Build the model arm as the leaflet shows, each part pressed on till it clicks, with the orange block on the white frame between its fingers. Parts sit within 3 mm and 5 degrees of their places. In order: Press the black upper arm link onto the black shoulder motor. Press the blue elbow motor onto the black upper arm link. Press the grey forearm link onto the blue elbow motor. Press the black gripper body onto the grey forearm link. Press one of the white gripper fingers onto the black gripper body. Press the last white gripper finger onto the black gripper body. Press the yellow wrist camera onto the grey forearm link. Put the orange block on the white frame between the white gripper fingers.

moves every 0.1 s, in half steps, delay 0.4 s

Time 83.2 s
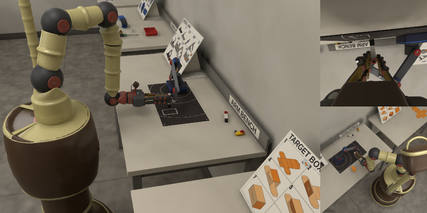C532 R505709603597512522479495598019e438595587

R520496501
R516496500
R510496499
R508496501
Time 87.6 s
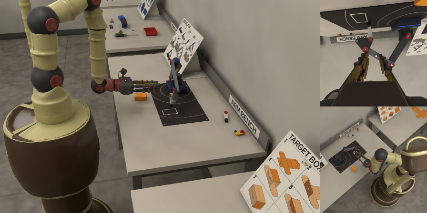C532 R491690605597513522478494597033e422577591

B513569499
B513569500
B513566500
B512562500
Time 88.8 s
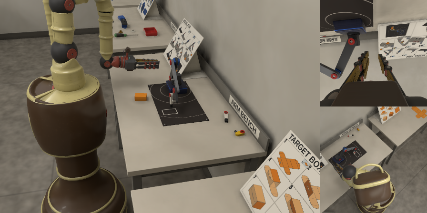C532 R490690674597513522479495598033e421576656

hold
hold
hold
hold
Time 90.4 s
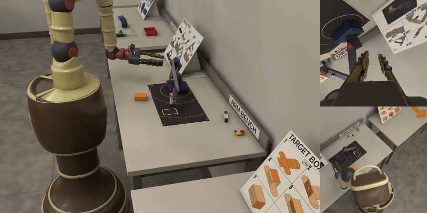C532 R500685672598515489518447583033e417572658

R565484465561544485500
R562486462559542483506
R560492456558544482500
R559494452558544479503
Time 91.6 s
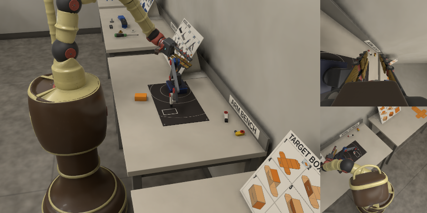C532 R538681650566538435507411455040e437576650

R543526424548556482500
R544526423547556484503
R543530418545558485500
R547530420542558485500
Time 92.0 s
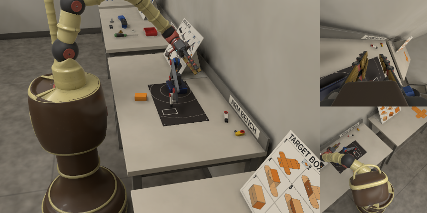C532 R548685637547555431474433430040e447579644

R547532417541560486500
R549532419541562486500
R549532419541562486500
R550532420541562486500
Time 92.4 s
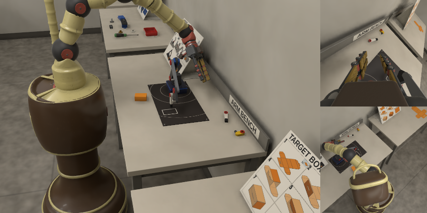C532 R557692621526572436439461431043e458583634

R550532426538562486500
R549532431536560487500
R543530442535558488500
R536526450533554490500
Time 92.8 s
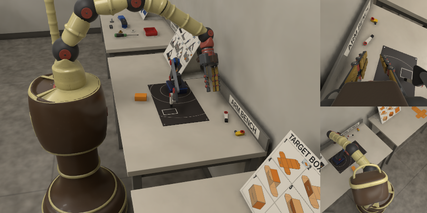C532 R568699606508587451411484457043e470592621

R528520465528546492500
R517516477520536493500
R509510489513524494500
R503504495509514495500
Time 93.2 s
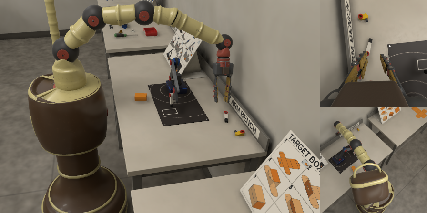C532 R578706593498596473400497496043e480604608

hold
R496498501502502499500
hold
hold
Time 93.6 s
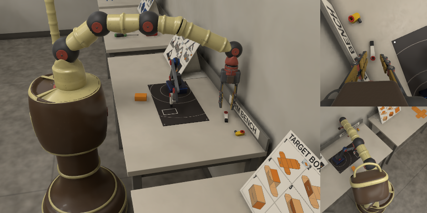C532 R582710588497599487402500519043e482609602

hold
hold
hold
R495496504
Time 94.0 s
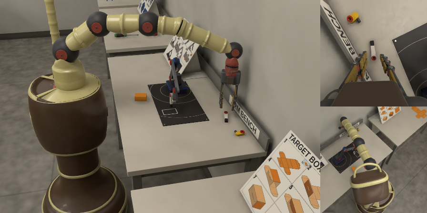C532 R582710588498599488402500521043e482609602

R494496505
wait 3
R500508503
R502524506
R500540506
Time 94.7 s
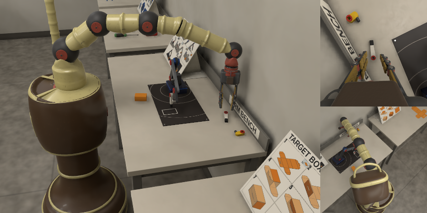C532 R582710588498599488402500521043e482609602

R500544503
R497538500
R496526498
R496510498
hold
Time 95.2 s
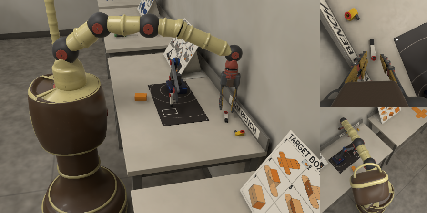C532 R583716589497599488402500521043e484614602

hold
hold
R497496503500500500486
R497496503500500500460
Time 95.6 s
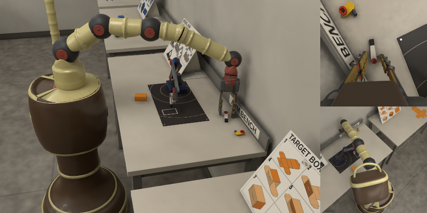C532 R582722589498599488402500521043e484616602

R497496503500500500460
R496496501500500500460
hold
R496496501500500500461
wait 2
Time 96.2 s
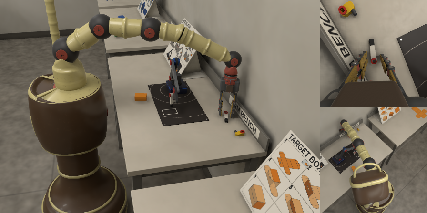C532 R583722589498599489402500521039e484616602

hold
hold
hold
hold
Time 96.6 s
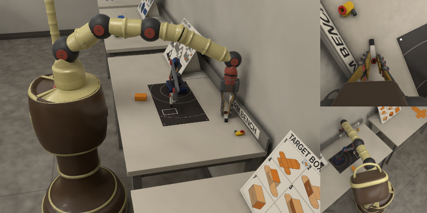C532 R582722589497599489402500521020e484616602

hold
R497490500
R494480500503498500500
R483466499513496500500
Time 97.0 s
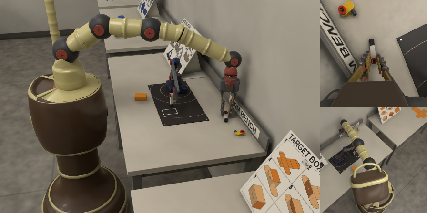C532 R582722589497599489402500521020e484616602

R470454496526492499500
R450444488540490497500
R432442482551490495500
R414446474558492487500
R405452469560496480500
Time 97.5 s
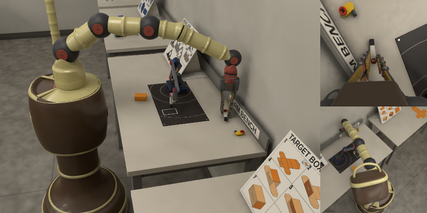C532 R580717588498600496402499518020e482610599

R398460467559502476500
R396466465556508473500
R395476464553514470500
R394480462552520468500
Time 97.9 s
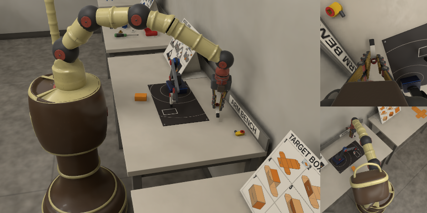C532 R565707583506595532401502512020e468593585

R392486466552524468500
R392490469551528470500
R391500478549534471500
R390504486549540474500
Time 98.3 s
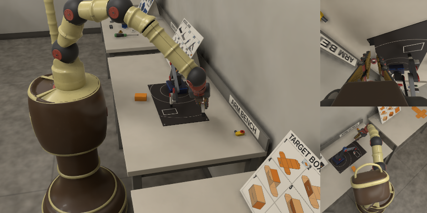C532 R545701576528574561404516525019e451585572

R392512503550546478500
R398516516548550482500
R410520540545554488500
R425522554540558495500
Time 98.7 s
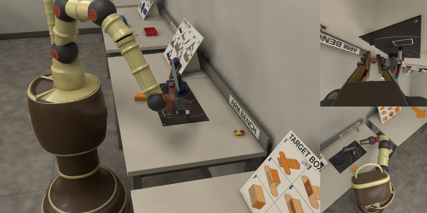C532 R524701570556543571417522552019e436587562

R447522564533556498500
R467520563526552499500
R486514551518544500500
R494510539511536501500
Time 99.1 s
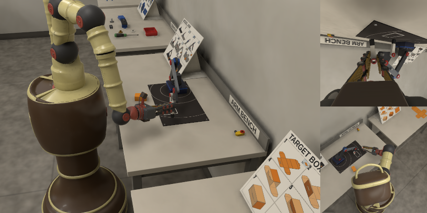C532 R506705576583517554445507583019e427592560

R501504523507524502500
R500500513503514500500
hold
hold
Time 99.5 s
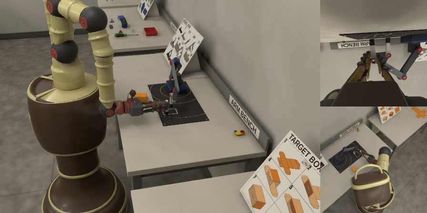C532 R502708586596512527473495596019e431596570

hold
hold
hold
hold
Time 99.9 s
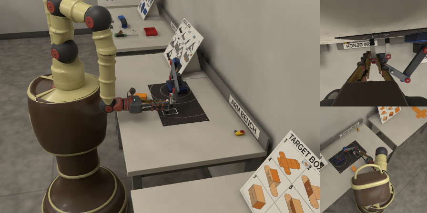C532 R502709587597512521480494598019e432596574

R498498501
hold
hold
R498496501
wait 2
R504496502
R511496504
R518494506
R521494506498502501500
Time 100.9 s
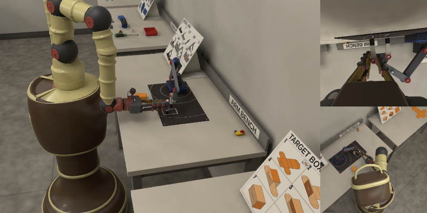C532 R502709587597512521479494598019e433596574

R520496504
R514496504
R508498503
R505496503
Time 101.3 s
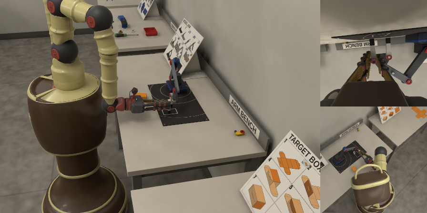C532 R506708588597512521480494598019e434596576

hold
R500496500
hold
hold
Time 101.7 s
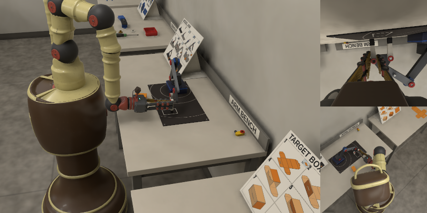C532 R508709589597513520480494598019e435595577

hold
R508496503
R515496505
R521496506
R517496504
hold
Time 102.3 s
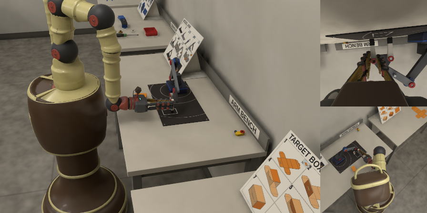C532 R509708589597513520480494598019e436595578

hold
R498496501
R492496499
R492496499
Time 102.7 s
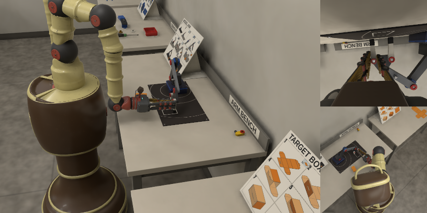C532 R512709589597512521480494598019e437596579

R492496499
hold
hold
hold
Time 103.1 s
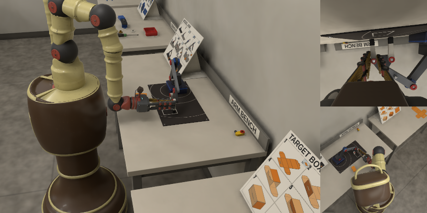C532 R511709589597513520481494598019e437595578

R496496501500498500515
R494496500502498499513
hold
Re485504510
R494496500500500500500e485504510
R497496500
